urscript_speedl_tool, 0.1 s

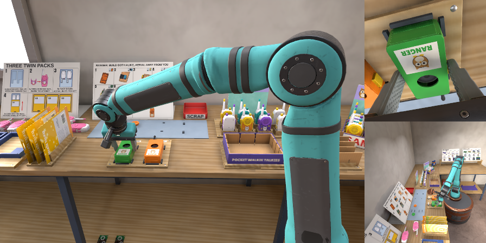R -225 484 780, 2 93 38, -100 0 4, 61. Base. Camera 523, -1 43 90, 100 2 0

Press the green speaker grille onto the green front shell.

speedl(in_tool([-0.110, 0.045, -0.060, -0.17, 0.09, -0.36]), a=5)
rq_move(106)
set_base([0.000, 0.000, 0.00])
